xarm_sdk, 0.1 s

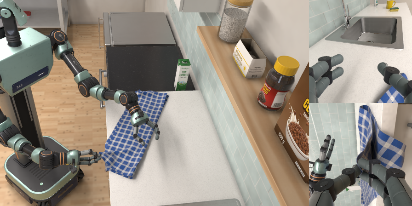R 667 -63 960, 62 77 -13, -8 -10 -99, 0, tips 0 -6 146, 12 4 146, -12 4 148. L 846 113 1064, 86 -34 -37, -42 -89 -15, 56, tips 0 37 145, 12 -36 147, -12 -36 147. Camera 1348 -702 2194, -38 62 -68, 80 59 9
right.set_servo_cartesian([667.2, -63.4, 959.7, -97.6, 0.1, -39.1])
right.set_gripper_position(0)
right.move_thumb(0.0, -5.9, 146.0)
right.move_index(11.5, 4.1, 146.5)
right.move_middle(-11.5, 4.4, 147.8)
left.set_servo_cartesian([845.8, 113.3, 1064.3, -158.2, -66.2, -45.3])
left.set_gripper_position(376)
left.move_thumb(0.0, 37.0, 145.4)
left.move_index(11.5, -35.9, 146.7)
left.move_middle(-11.5, -35.9, 146.6)

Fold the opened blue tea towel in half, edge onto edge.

right.set_servo_cartesian([664.0, -67.8, 942.9, -95.6, 0.1, -39.1])
right.move_thumb(0.0, 13.4, 135.5)
right.move_index(11.5, -8.9, 139.5)
right.move_middle(-11.5, -12.6, 139.0)
left.set_servo_cartesian([845.9, 113.3, 1064.3, -158.1, -66.2, -45.3])
left.set_gripper_position(379)
left.move_thumb(0.0, 37.3, 145.5)
left.move_index(11.5, -36.2, 146.7)
left.move_middle(-11.5, -36.2, 146.6)
